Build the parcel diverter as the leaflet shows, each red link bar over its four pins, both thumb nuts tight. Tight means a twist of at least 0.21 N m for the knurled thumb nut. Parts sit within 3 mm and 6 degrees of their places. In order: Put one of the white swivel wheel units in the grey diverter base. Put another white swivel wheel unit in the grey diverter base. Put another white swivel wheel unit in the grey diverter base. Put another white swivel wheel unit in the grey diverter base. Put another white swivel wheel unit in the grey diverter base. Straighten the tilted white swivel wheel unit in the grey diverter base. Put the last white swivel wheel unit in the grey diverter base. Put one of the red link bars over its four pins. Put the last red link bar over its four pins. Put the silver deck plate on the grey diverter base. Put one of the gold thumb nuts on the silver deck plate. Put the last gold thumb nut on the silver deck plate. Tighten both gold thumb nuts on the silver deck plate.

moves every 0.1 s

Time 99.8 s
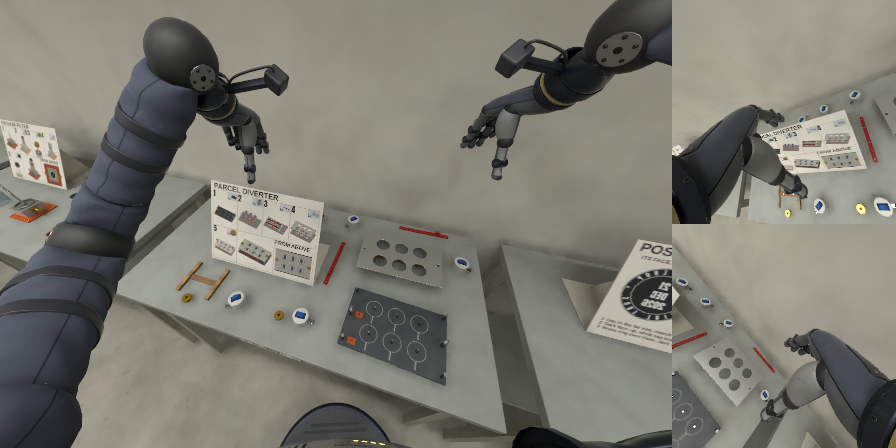C546 R574553350500600500497500600096t515488623i521606624m504606625r487607622l472604602e620500259 L462560358500600500503500400096t515512623i523394624m506394625r490460566l479461560e409566307

L492518495500510500500t500497501i500502501m500503500e475504485
L487529493500515500500t500495502i500505502r500500499e465507476
L483537491500519500500t500496501m500503500e464515470
L480545488500523499500t500494502e464524462
L478551487500526499500t500487502i500505501m500506500r500500498l500499498
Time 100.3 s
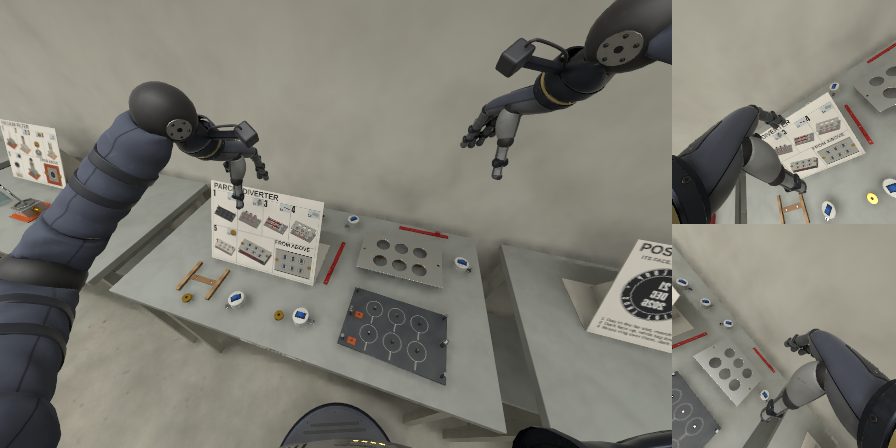C546 R574553350500600500497500600096t515488623i521606624m504606625r487607622l472604602e620500259 L454578354500600500473500404093t515507625i523399626m506398625r490460566l479461560e392573293

L477554486500528500500t500498500i500502500m500504500r500500501l500499500
L477555486500528500500t500497500i500499500r499500500
L477554487500528499500t500487501i500505501m500508501r500500498l500500499
L477554488500528499500t500499499i500502499m500505500r500500501l500501501
L477555488500528500500i500501499r500500501l500501501
